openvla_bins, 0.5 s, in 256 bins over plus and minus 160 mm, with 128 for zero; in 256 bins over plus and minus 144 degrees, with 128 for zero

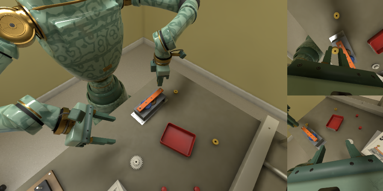R -105 111 423, 74 32 60, 12 81 -58, 66. L 75 -66 616, 1 59 81, 6 81 -59, 21. Base. Camera 588, 0 -58 -82

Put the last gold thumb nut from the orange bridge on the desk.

128 128 128 128 128 128 153 163 109 183 129 156 167 36 128 128 128
